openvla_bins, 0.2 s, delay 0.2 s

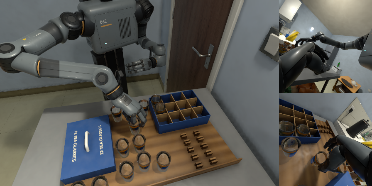R -23 109 652, 6 73 68, 85 32 -42, 62, tips 17 7 124, 27 86 125, 6 86 124, -13 40 67. L -60 -151 874, -97 23 4, -2 -25 97, 15, tips 17 -31 123, 25 -63 124, 6 -63 124, -14 -63 121. Camera 627, -5 -73 -68

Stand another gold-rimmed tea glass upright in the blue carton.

128 132 133 128 128 128 145 128 133 128 128 124 128 128 124 128 128 128 128 128 128 128 128 128 128 41 128 128 128 128 128 128 128 128 128 128 128 128
